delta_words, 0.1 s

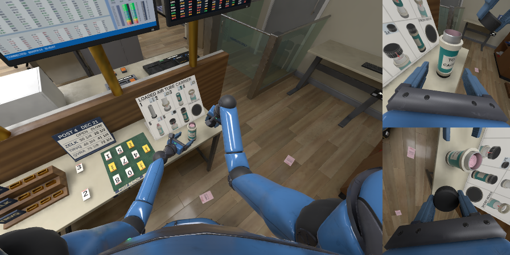R 119 665 544, -18 94 29, -81 -31 50, 55. L -34 761 496, 54 34 77, 82 0 -58, 82. Base. Camera 848, 0 80 60, 100 0 0

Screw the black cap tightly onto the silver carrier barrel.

R left 12 near 4 tipaway 2 ccw 24 tipright 8 close 10 L right 0 B500500500
